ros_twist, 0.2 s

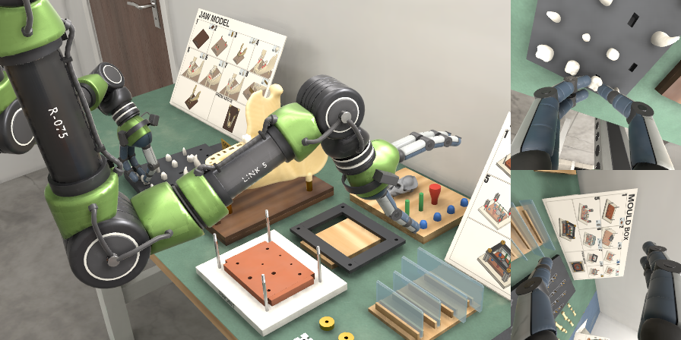R 586 -334 261, 86 -18 -48, 49 -1 87, 126, tips 0 -75 146, 12 74 147, -12 74 147. L 401 376 49, 0 0 -100, 33 -94 0, 10, tips 0 11 144, 12 -15 146, -12 -18 146. Base. Camera -93 -938 809, 46 74 -49, 82 -57 -10

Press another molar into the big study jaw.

right_twist: {linear: {x: 0.000, y: 0.000, z: 0.000}, angular: {x: 0.00, y: 0.00, z: 0.00}}
right_gripper: {position: 0.126}
right_thumb: {thumb_x: 0.000, thumb_y: 0.000, thumb_z: 0.000}
right_index: {index_x: 0.000, index_y: 0.000, index_z: 0.000}
right_middle: {middle_x: 0.000, middle_y: 0.000, middle_z: 0.000}
left_twist: {linear: {x: 0.027, y: -0.033, z: 0.095}, angular: {x: 0.00, y: 0.00, z: 0.00}}
left_gripper: {position: 0.000}
left_thumb: {thumb_x: 0.000, thumb_y: 0.000, thumb_z: 0.000}
left_index: {index_x: 0.000, index_y: 0.000, index_z: 0.000}
left_middle: {middle_x: 0.000, middle_y: 0.000, middle_z: 0.000}
cmd_vel: {linear: {x: 0.000, y: 0.000}, angular: {z: 0.00}}
